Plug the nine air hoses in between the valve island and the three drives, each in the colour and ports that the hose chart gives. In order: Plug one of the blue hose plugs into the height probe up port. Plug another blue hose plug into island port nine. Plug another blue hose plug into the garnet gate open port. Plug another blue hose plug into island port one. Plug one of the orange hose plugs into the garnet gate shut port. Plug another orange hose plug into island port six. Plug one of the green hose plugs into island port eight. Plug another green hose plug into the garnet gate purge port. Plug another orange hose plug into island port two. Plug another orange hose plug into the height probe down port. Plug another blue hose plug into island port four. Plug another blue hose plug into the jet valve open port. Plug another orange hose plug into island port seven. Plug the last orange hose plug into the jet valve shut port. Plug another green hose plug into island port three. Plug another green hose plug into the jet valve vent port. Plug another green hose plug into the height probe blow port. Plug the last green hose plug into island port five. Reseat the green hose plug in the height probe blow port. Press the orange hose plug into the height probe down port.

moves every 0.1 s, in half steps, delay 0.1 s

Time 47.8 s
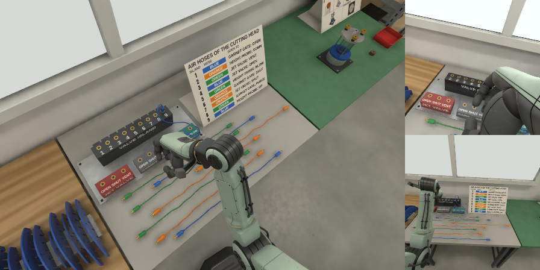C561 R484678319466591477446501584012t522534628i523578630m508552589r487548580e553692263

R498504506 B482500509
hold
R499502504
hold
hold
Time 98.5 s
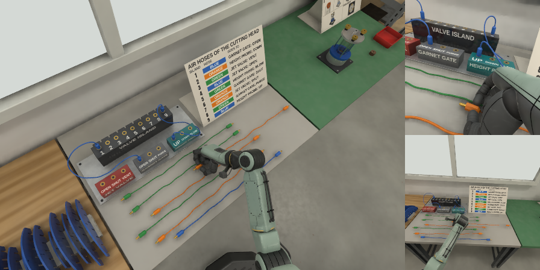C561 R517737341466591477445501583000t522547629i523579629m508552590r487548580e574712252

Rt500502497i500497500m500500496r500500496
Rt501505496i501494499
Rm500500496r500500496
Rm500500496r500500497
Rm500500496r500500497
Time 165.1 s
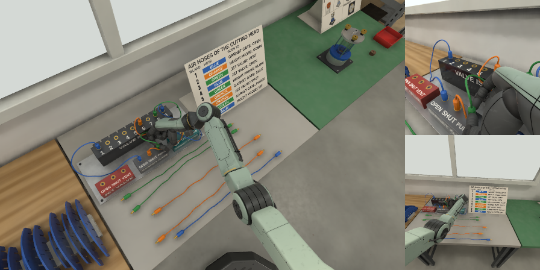C561 R473723357467581452415496552001t522541629i524569631m508554575r486552567e551675293

Rt502516492i503485491
Rt502517491i503484490
R498506496t502517491i500484490
R495510497
R496516495
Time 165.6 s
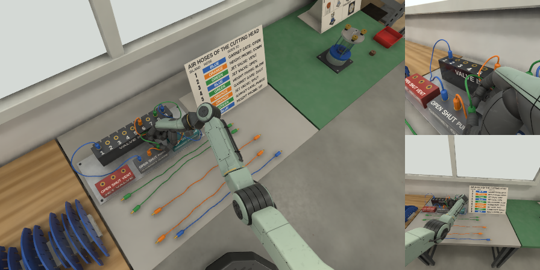C561 R473723357467581452415496552001t522541628i527568631m508554575r486552567e551675293

R496520495
R494526494
R494528494
R493528493
R493526493
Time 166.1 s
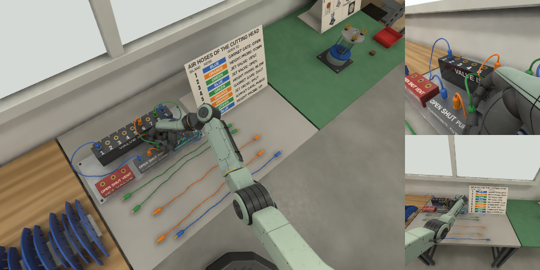C561 R473724357467581453415496553001t522541628i527568630m508554575r486552567e551675293

R494520494
R496508495
R497498498
R498496499
hold
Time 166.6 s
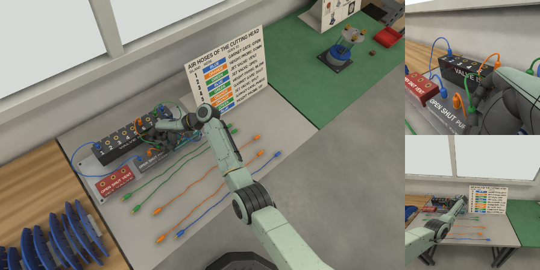C561 R473724357467581452415497552001t522541628i527568630m508554575r486552567e551675293

R497496498
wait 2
R497494498t502509497i500491494m500499503r501499503
R498488499t500493501i497507500m500498509r501499506
R502472501t500484503i496520502m500499508r501497511
R506454506t499482503i496522502m500498510r500498509
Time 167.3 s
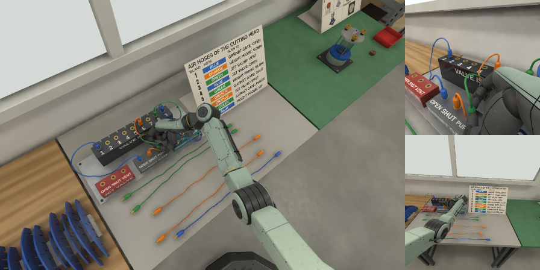C561 R473723357467581452415497552004t522539629i525571630m508552581r487550571e551675293

R508438510t500486502i497518501m500500507r500499506
R508424513501502498500t500493500i498507500
R510410507501506498500r500500501
R512408493501508498500
R516432472501506496500
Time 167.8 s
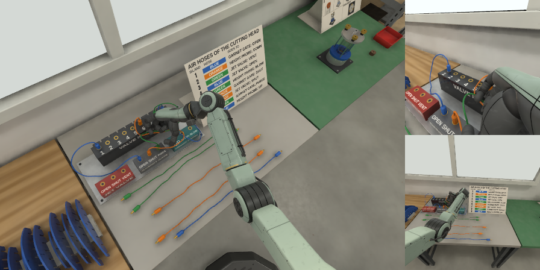C561 R475705359466582454416496555031t521521631i521592632m508552589r487549579e552674294

R523462455501504496500
R526478447499504497500
R529486440499506497500
R531494432499506497500
R533500423501506496500
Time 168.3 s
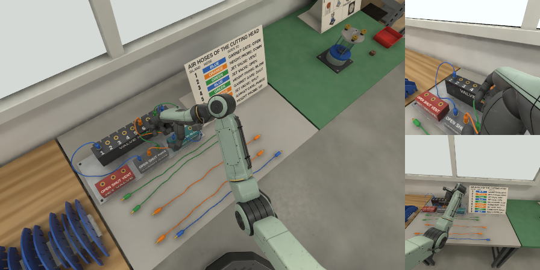C561 R481693348466584458420498560032t522521631i521592632m508552590r487549580e555686285

R531512415501508496500
R527524407501510496500
R519534404502508494500
R509540405502508494500
R500546406500510493500
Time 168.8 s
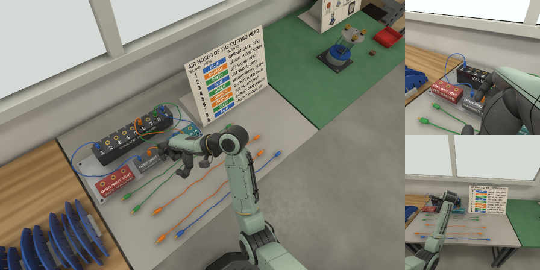C561 R489697324466587464426499568032t522521631i521592632m508552590r487549580e561703265

R497550408502510494500
R493548411502510494500
R488546410502508494500
R487548409501508496500
R487552412501508496500
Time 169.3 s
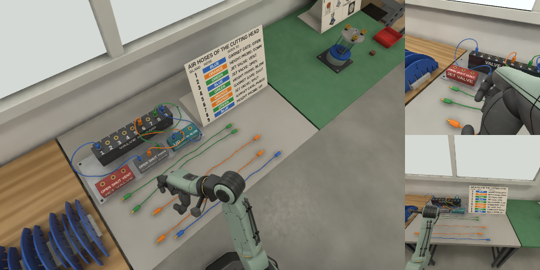C561 R488710299467590470434501575032t522521631i521592632m508552590r487549580e566714240

R489554420502508497500
R489554430502506497500
R494554445501504498500
R496552463500502500500
R498546482500502500500
